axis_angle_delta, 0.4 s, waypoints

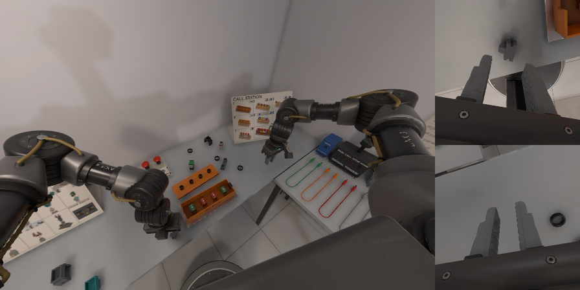R 500 -409 872, 0 0 -100, -25 97 0, 21. L 338 102 824, 0 0 -100, -22 -98 0, 38. Base. Camera 128 -23 1457, 67 -21 -71, -29 -96 0

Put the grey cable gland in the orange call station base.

right position: 0.0 0.0 0.0
left position: 0.3 0.1 -5.6; rotation: 0.81 0.35 -0.47 0.2
base: 0.0 0.0 0.0
